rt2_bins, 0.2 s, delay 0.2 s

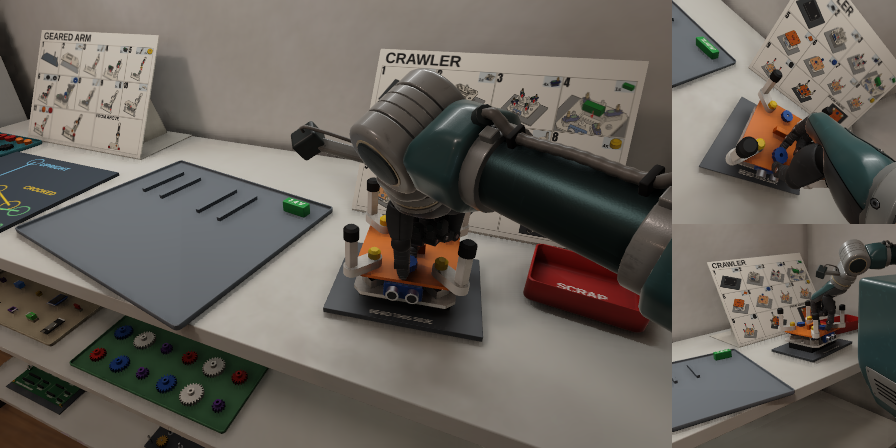R 518 -23 80, -1 -1 -100, 95 31 -1, 10, tips 16 29 124, 15 64 125, 7 44 68, -10 40 60, -21 40 55. Camera 171 -230 377, 62 59 -53, 68 -73 -1

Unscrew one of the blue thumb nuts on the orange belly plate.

0 128 129 128 128 128 194 255 128 128 128 128 128 128 128 128 127 128 128 127 128 129 126
